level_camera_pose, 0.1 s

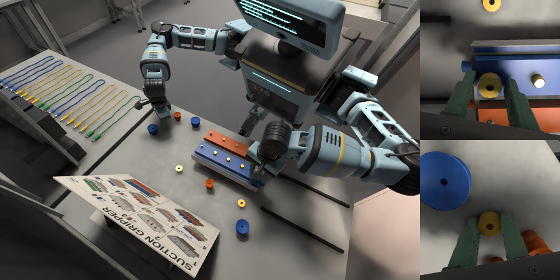R -198 713 602, -1 100 0, -52 -1 85, 26. L 188 616 299, 1 100 1, -73 0 69, 37. Base. Camera 729, 3 82 58, 100 -3 0
R450678401499600500448499585026 L547654325501600501427500569037 B500500500

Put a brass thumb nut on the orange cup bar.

R450678401499600500448499585017 L547653325500600501427500569037
